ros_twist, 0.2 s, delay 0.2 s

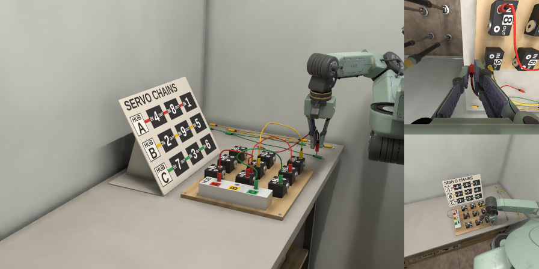R 435 -36 129, -1 -17 -99, 100 0 -1, 9. Base. Camera 175 1448 604, 38 -87 -30, -91 -41 3

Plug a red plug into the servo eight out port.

twist: {linear: {x: 0.022, y: 0.098, z: -0.022}, angular: {x: 0.00, y: 0.00, z: 0.00}}
gripper: {position: 0.005}
cmd_vel: {linear: {x: 0.000, y: 0.000}, angular: {z: 0.00}}
